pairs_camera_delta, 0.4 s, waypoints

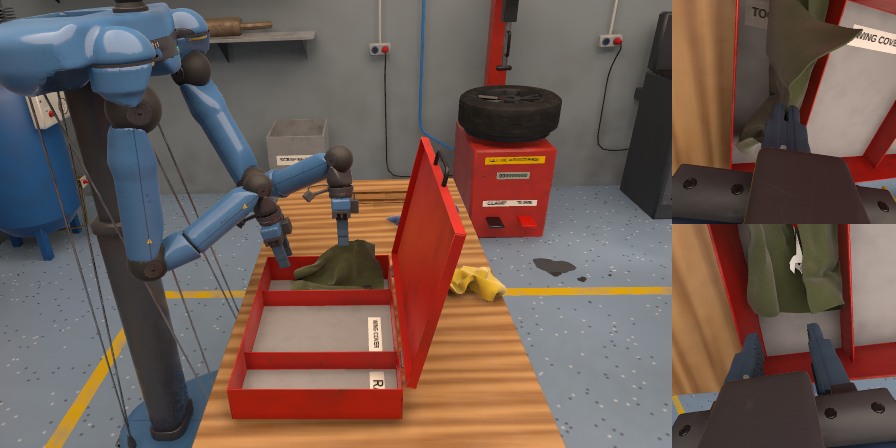R -140 93 1419, 26 83 48, -2 51 -86, 45. L 20 47 1399, 6 98 21, -4 21 -98, 2. Base. Camera 834, -4 -89 -45

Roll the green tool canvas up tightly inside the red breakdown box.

R: position x=-8 y=+7 z=-13 rotation rx=+5.0 ry=+2.7 rz=-4.8 | L: position x=-5 y=+14 z=-26 rotation rx=+1.5 ry=+0.7 rz=-3.6 grip=-1 | base forward=+0 left=+0 turn_left=+0.0
